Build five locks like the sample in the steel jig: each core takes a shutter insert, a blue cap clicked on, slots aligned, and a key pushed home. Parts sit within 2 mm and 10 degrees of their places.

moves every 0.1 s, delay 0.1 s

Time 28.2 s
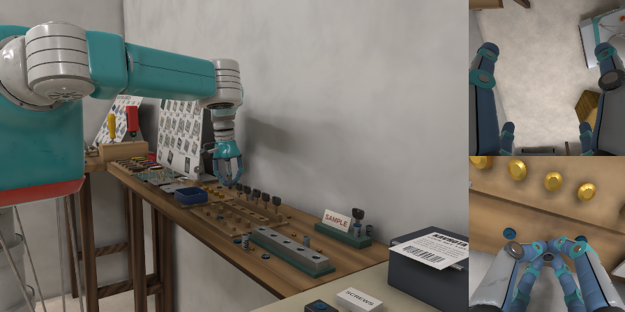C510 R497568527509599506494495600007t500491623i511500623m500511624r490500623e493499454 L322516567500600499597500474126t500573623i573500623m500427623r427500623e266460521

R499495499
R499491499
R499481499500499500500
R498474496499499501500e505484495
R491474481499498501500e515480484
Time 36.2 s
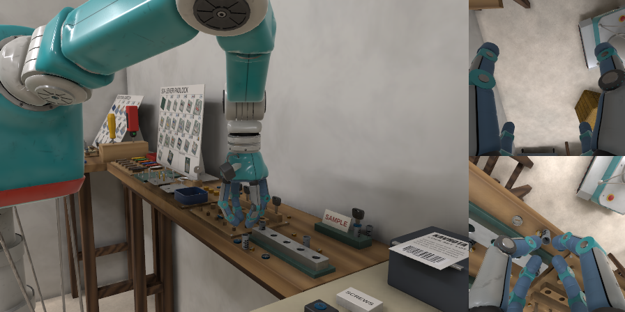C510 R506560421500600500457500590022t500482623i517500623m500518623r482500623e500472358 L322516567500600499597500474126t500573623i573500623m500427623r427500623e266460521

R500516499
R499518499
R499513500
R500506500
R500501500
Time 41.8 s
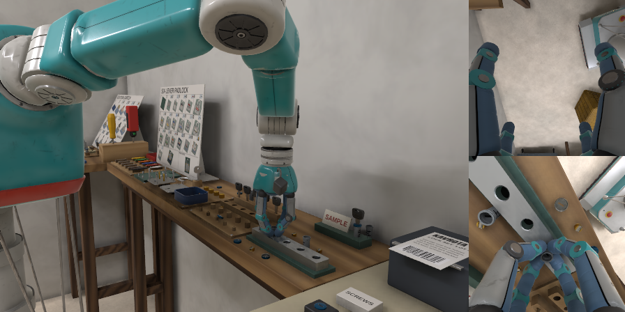C510 R520566425498600501431498572007t500490623i510500623m500511623r489500623e505477364 L322516567500600499597500474126t500573623i573500623m500427623r427500623e266460521

Rt500499500i501500500m500501500r499500500
Rt500498500i502500500m500503500r497500500
Rt500496499i503500499m500504499r496500499
Rt500494499i506500499m500506499r494500499
Rt500495500i506500500r495500500
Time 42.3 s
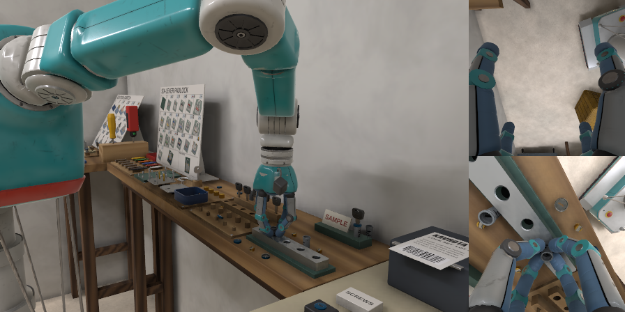C510 R520566425498600501431498572016t500486623i513500622m500515623r485500623e505477364 L322516567500600499597500474126t500573623i573500623m500427623r427500623e266460521

Ri504500500m500503500r497500500
hold
Ri501500500
R500498499
R500497499
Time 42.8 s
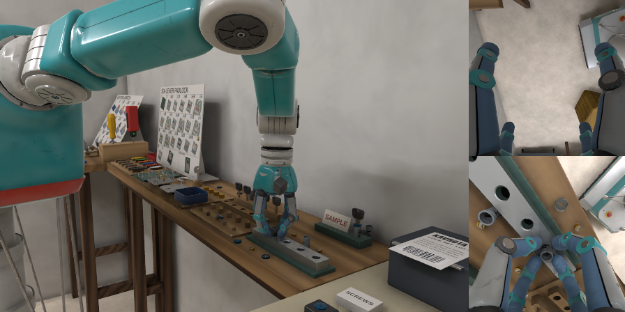C510 R520566425498600501431498572021t500483623i518500623m500517623r482500623e505477364 L322516567500600499597500474126t500573623i573500623m500427623r427500623e266460521

hold
hold
hold
R500495500
R501492499
R505487495500501499500
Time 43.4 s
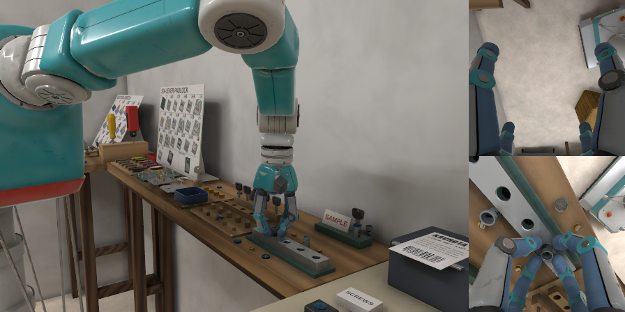C510 R520565425498600501431498573021t500483623i518500623m500517623r482500623e504476364 L322516567500600499597500474126t500573623i573500623m500427623r427500623e266460521

R512483489499502499500
R523484479499503499500
R530487473499503499500
R525491476499503499500
R515494485
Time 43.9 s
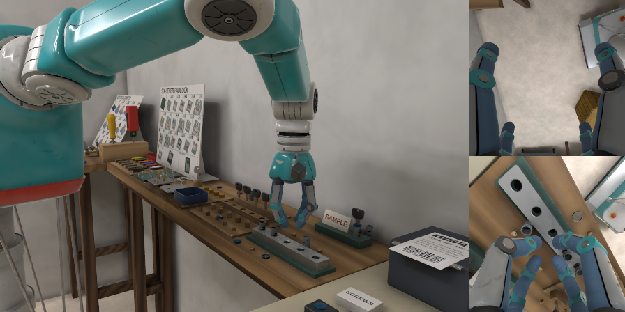C510 R530558416500600500434500575021t500483623i518500623m500517623r482500623e500473358 L322516567500600499597500474126t500573623i573500623m500427623r427500623e266460521

R506497494
hold
hold
R500498500
hold
R500501501
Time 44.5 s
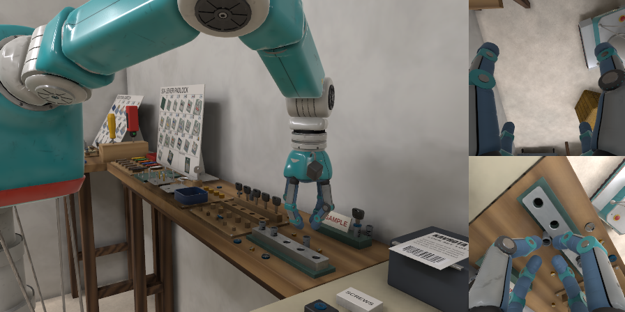C510 R533557413500600500435500576021t500483623i518500623m500517623r482500623e500472358 L322516567500600499597500474126t500573623i573500623m500427623r427500623e266460521

R500507501
R500513500500501500500
R500517500
R500515500
R500510500
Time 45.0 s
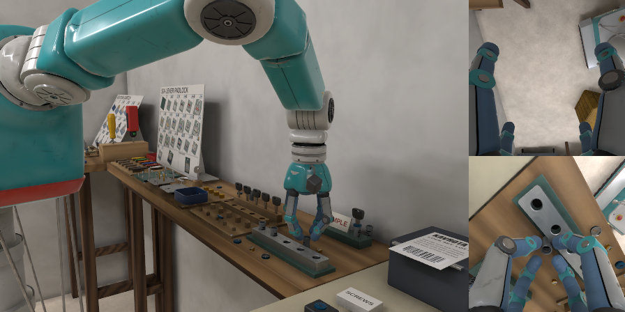C510 R533564414500600500436500577021t500483623i518500623m500517623r482500623e502475360 L322516567500600499597500474126t500573623i573500623m500427623r427500623e266460521

R500504500
hold
hold
Rt500504500i497500500m500496500r504500500
Rt500505500i496500500m500495500
Rt500505500r505500500
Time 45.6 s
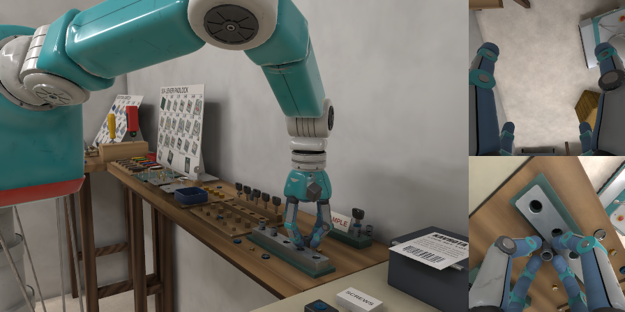C510 R533566414500600500436500577019t500484623i517500623m500516623r483500623e502476361 L322516567500600499597500474126t500573623i573500623m500427623r427500623e266460521

Rt500505500i496500500m500495500r505500500
Rt500505500i496500500m500495500r505500500
Ri496500500m500497500r505500500
Rt500500499i496500500m500500499r505500500
Rt500503498i498500499m500495498r503500498
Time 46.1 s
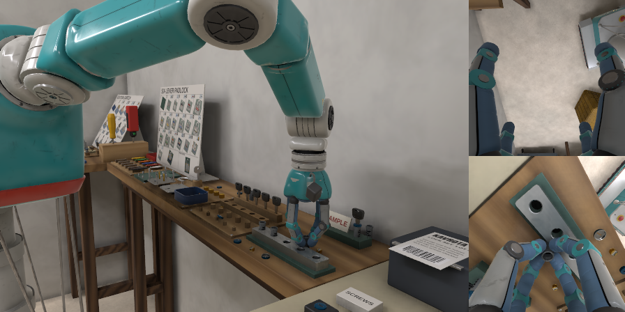C510 R533566414500600500436500577009t500490624i513500623m500513624r489500624e502476361 L322516567500600499597500474126t500573623i573500623m500427623r427500623e266460521

Rt500507496i493500496m500489495r508500495
Rt500509496i491500495m500487494r510500494
Ri491500495
hold
hold
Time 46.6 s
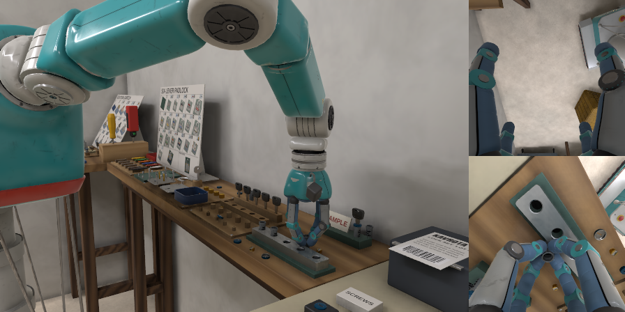C510 R533566414500600500436500577007t500491623i511500622m500511624r490500623e502476361 L322516567500600499597500474126t500573623i573500623m500427623r427500623e266460521

R499495499r510500495
R499492499500502500500
R499491500501514500500
R499493500501528500500
R498495500501535501500
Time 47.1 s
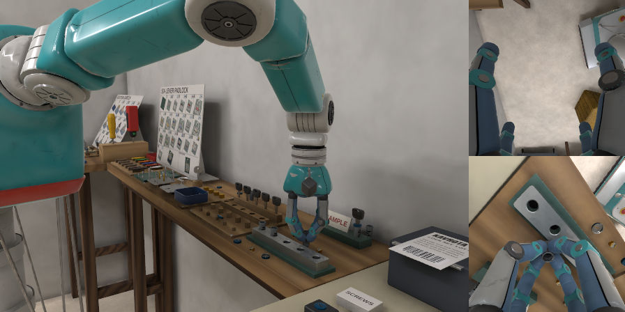C510 R533563414500600500453500588007t500491623i511500622m500511624r490500623e502474360 L322516567500600499597500474126t500573623i573500623m500427623r427500623e266460521

R497496501501536501500
R497496501501536501500
R495496501500535501500
R490494503500529501500
R485492506500521501500
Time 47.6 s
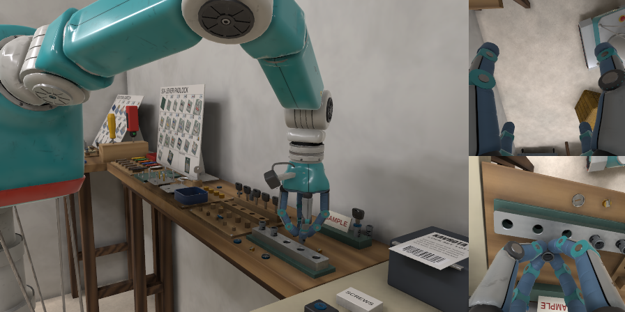C510 R529561415498600502517499599007t500491623i511500622m500511624r490500623e501474359 L322516567500600499597500474126t500573623i573500623m500427623r427500623e266460521

R485493506501512501500
R488496505
R493498502
hold
hold
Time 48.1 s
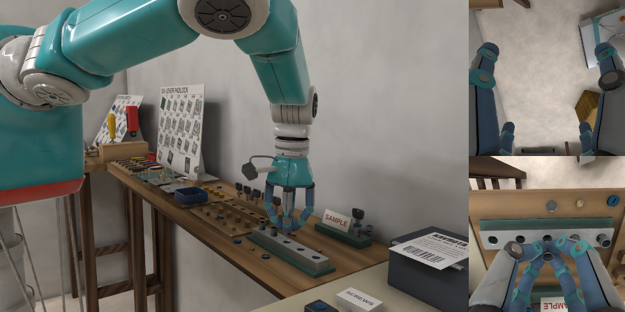C510 R525560417497600503524498597007t500491623i511500622m500511624r490500623e500473358 L322516567500600499597500474126t500573623i573500623m500427623r427500623e266460521

hold
R500500500
R499502500500500499500
R499504500
R499504500
R500503500
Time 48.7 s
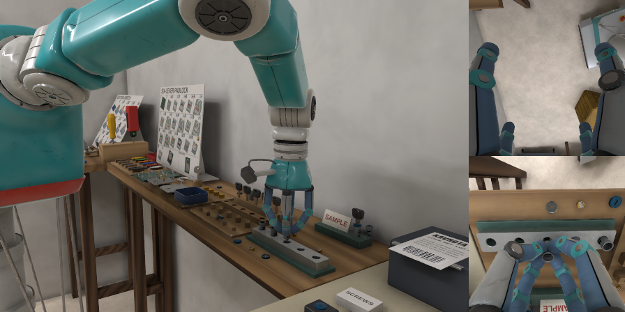C510 R525562417498600503524498597007t500491623i511500622m500511624r490500623e500474358 L322516567500600499597500474126t500573623i573500623m500427623r427500623e266460521

R500502500
R499501499
R499500499
R500500500
R500500500
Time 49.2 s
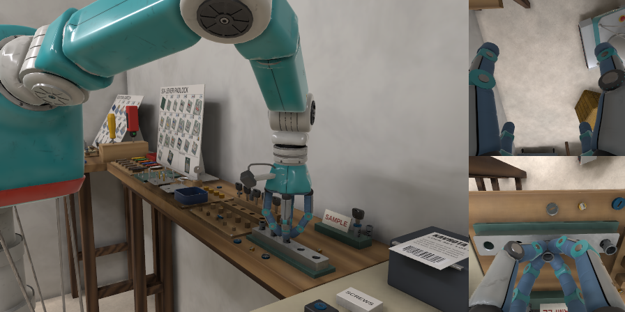C510 R525564417498600503524498597007t500491623i511500622m500511624r490500623e501474359 L322516567500600499597500474126t500573623i573500623m500427623r427500623e266460521

R500501500
R499501499
R499502499
R500503500
R500503500
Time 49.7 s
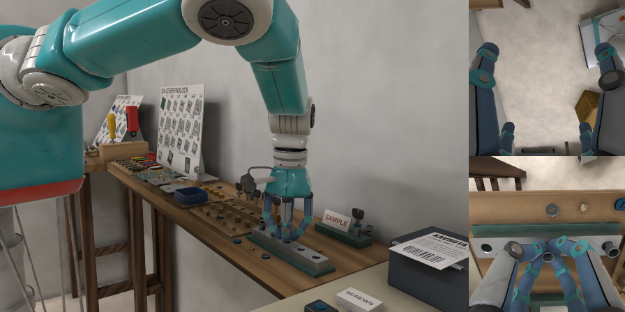C510 R525565417498600503524498597007t500491623i511500622m500511624r490500623e501475359 L322516567500600499597500474126t500573623i573500623m500427623r427500623e266460521

hold
hold
Rt500505498i494501497m500491496r507501496
Rt500502499i498500499m500497499r503500499
Rt500499500i501500500m500501500r499500500
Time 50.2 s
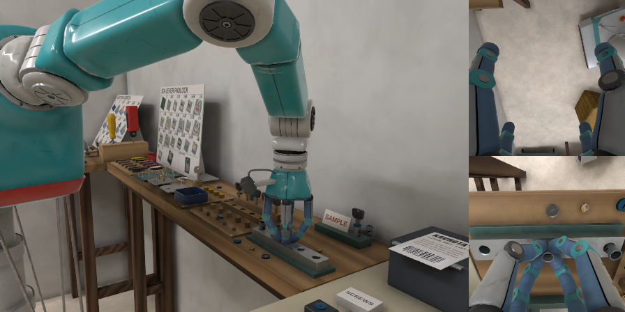C510 R525566417498600503524498597008t500490623i512500623m500512624r489500623e501475359 L322516567500600499597500474126t500573623i573500623m500427623r427500623e266460521

Rt500498500i502500500m500502500r498500500
Rt500497500i503500500m500503500r497500500
Rt500496500i504500500m500504500r496500500
Rt500492500i506500500m500506500r495500500
Rt500492500i503500501
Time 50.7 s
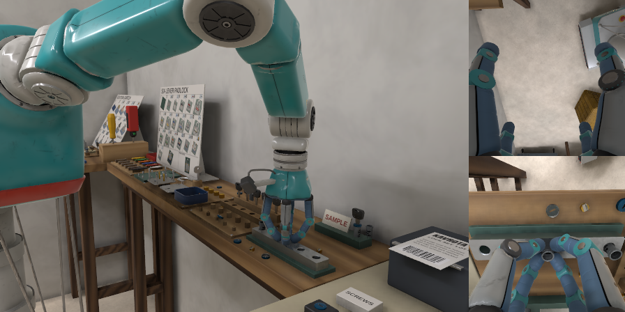C510 R525566417498600503524498597016t500486623i516500623m500515624r486500623e502475359 L322516567500600499597500474126t500573623i573500623m500427623r427500623e266460521

Rt500493500m500503500
Rr498500500
hold
Rt500501500
Rt500502500
R500498500t500501500i499500499m500498499r501500500
R500497500t500504498i494500497m500493497r506500497
Rt500505498i492500496m500491496r508500497
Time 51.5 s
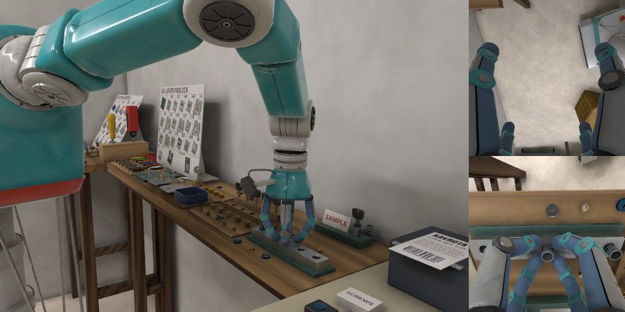C510 R525566417498600503524498597022t500481623i516500623m500516623r484500623e501475359 L322516567500600499597500474126t500573623i573500623m500427623r427500623e266460521

Rt500501500i502500500m500501500r498500500
hold
Ri506500502m500506502r494500502
Ri503500501m500503501r497500501
Rt500498501i503500501m500503501r497500501
hold
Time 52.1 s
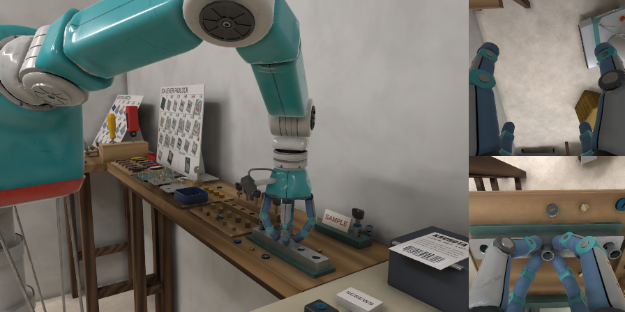C510 R525566417498600503524498597025t500481623i519500623m500519623r481500623e501475359 L322516567500600499597500474126t500573623i573500623m500427623r427500623e266460521

Rt500498500
Ri501500500
Rm500501500
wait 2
R499499500498499499500t500502500i497500499m500496499r503500499
R499499501497499497500t500505498i493500497m500492497r508500497
Rt500504500i495500500m500495500r505500500
Rt500504501m500497501r504500501
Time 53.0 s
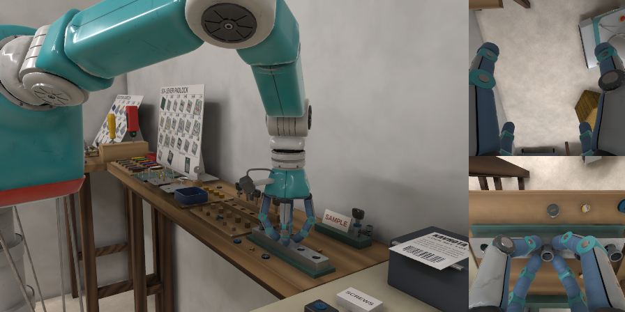C510 R525566417501600500523500597017t500484622i515500622m500514622r485500622e502475360 L322516567500600499597500474126t500573623i573500623m500427623r427500623e266460521

Ri498500501m500498501r502500501
Rt500504500i496500500m500496500r504500500
R500498500t500505500i495500500m500495500r505500500
Rt500506500m500495500r505500500
Rt500501499i499500499m500499499r501500499
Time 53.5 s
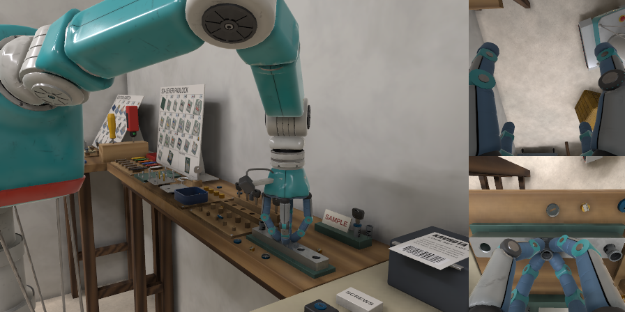C510 R525566417501600500523500597010t500488624i512500624m500512624r488500624e502475360 L322516567500600499597500474126t500573623i573500623m500427623r427500623e266460521

Rt500504497i494500496m500494496r506500496
Rt500505496i491500495m500491494r509500494
Ri492500496m500492496r508500496
Ri493500497
hold
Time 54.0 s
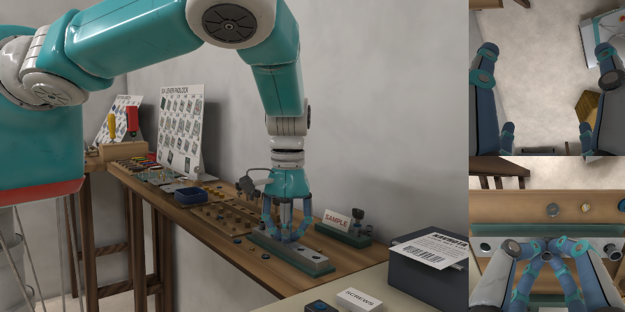C510 R525566417501600500523500597008t500489623i511500622m500511622r489500622e502475360 L322516567500600499597500474126t500573623i573500623m500427623r427500623e266460521

hold
hold
hold
R499499500
hold
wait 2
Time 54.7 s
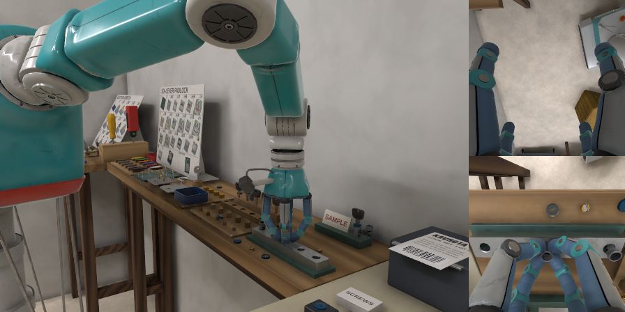C510 R525566417501600500523500597008t500489623i511500622m500511622r489500622e502475360 L322516567500600499597500474126t500573623i573500623m500427623r427500623e266460521

R499499499500497500500
R499499499500493500500
R499499499500491501500
R499499499500491501500
hold
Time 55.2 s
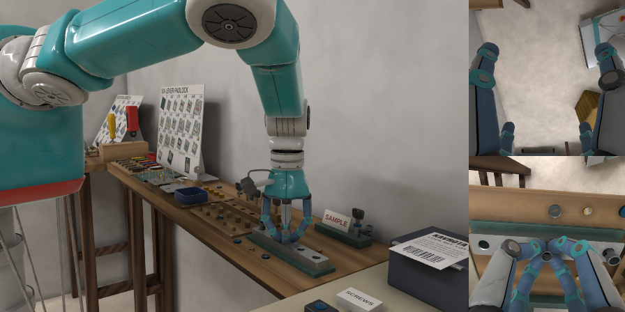C510 R525566417500600500513500599008t500489623i511500622m500511622r489500622e502475360 L322516567500600499597500474126t500573623i573500623m500427623r427500623e266460521

R499499499500498500500
hold
hold
R499498499t500502499i497500498m500496498r504500498
Rt500499500i499500500m500499500r501500500
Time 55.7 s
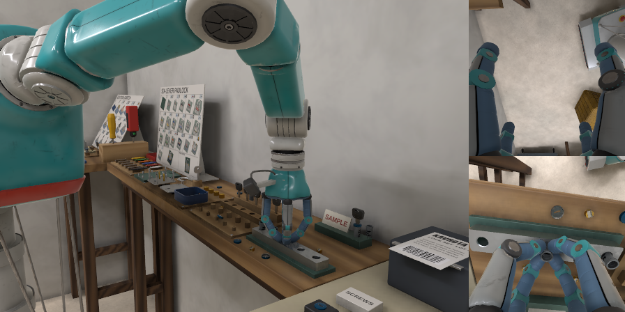C510 R525566417500600500509500600008t500489622i511500622m500511622r489500622e502475360 L322516567500600499597500474126t500573623i573500623m500427623r427500623e266460521

Rt500498500i502500500m500502500r498500500
Rt500497500i503500500m500503500r497500500
Rt500496500i504500500m500504500r496500500
Ri504500500
Rm500503500r497500500
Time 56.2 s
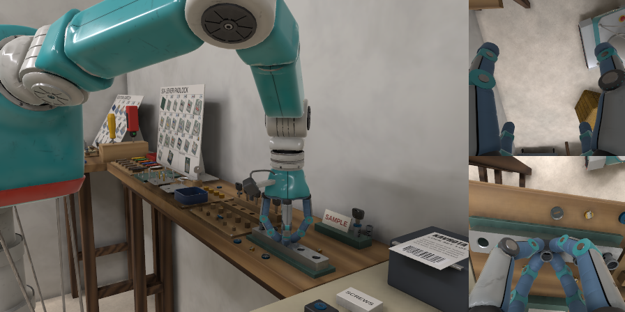C510 R524566417500600500510500600015t500485623i514500623m500514623r486500623e502475360 L322516567500600499597500474126t500573623i573500623m500427623r427500623e266460521

Rt500499500
Rt500499500m500502500r498500500
R500498500i501500500
R500497500t500499500
hold
R500497500m500501500
hold
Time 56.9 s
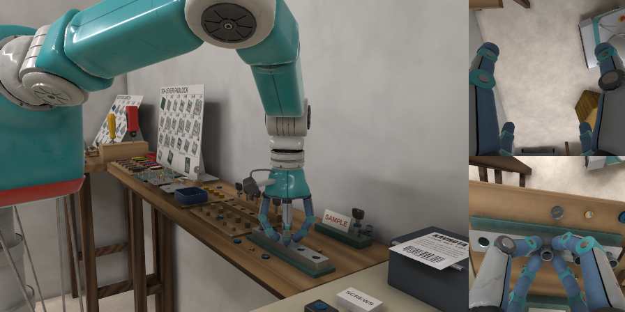C510 R525566417500600500510500600021t500483623i517500623m500517623r483500623e502475360 L322516567500600499597500474126t500573623i573500623m500427623r427500623e266460521

hold
hold
R500495500
R500491500
R498482504
R496476511
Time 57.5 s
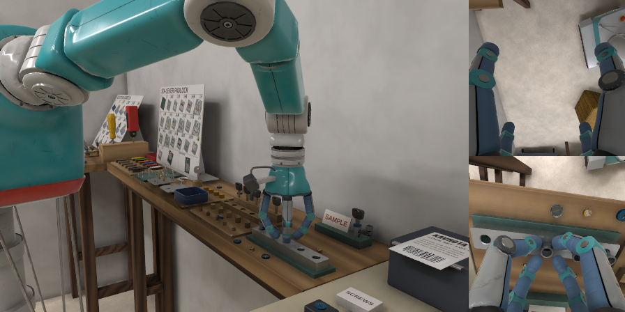C510 R524562418500600500510500600022t500483623i517500623m500518623r483500623e501474359 L322516567500600499597500474126t500573623i573500623m500427623r427500623e266460521

R492479528e508499514
R487487545e517505528
R485492553
R484494554
R484493555
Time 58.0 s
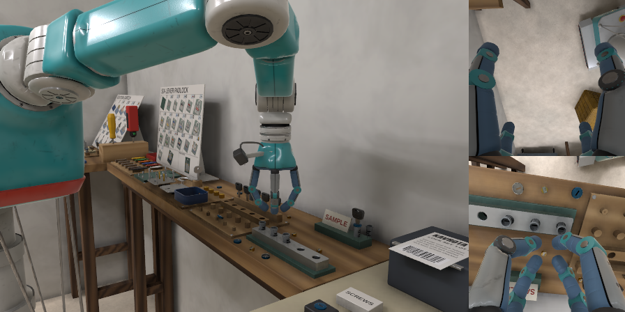C510 R519556437500600500509500600022t500483623i517500623m500518623r483500623e509477373 L322516567500600499597500474126t500573623i573500623m500427623r427500623e266460521

R484494554
R483494555500499499500
R484494554
R486494554e504504552
R489495554
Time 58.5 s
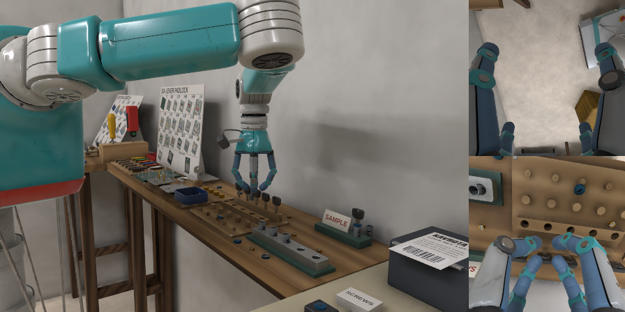C510 R510553466500600499509501600022t500483623i517500623m500518623r483500623e514482400 L322516567500600499597500474126t500573623i573500623m500427623r427500623e266460521

R496494556
R503496554
R507506549
R508516540501499500500
R505518523
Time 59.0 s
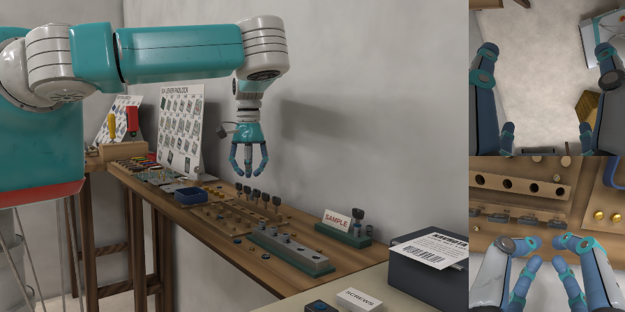C510 R510554494500600499508501600022t500483623i517500623m500518623r483500623e511488426 L322516567500600499597500474126t500573623i573500623m500427623r427500623e266461521

R502514507
R500507500
hold
R500499499
hold
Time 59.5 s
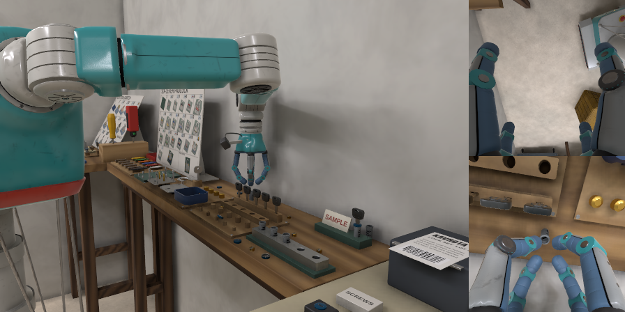C510 R511560498500600500508500600022t500483623i517500623m500518623r483500623e510491428 L322516567500600499597500474126t500573623i573500623m500427623r427500623e266461521

hold
hold
hold
R500497499
hold
hold
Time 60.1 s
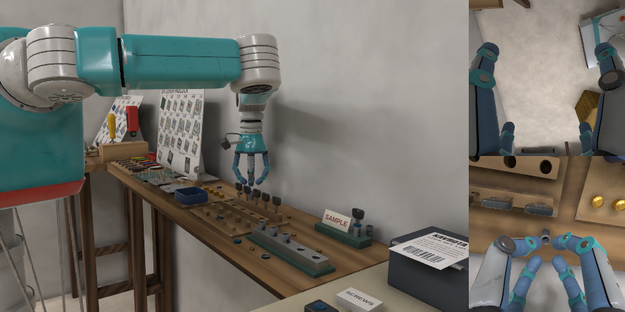C510 R512560498500600500508500600022t500483623i517500623m500518623r483500623e510491428 L322516567500600499597500474126t500573623i573500623m500427623r427500623e266461521

hold
R500504499
R500510498
R499515498
R499515498
R499512498
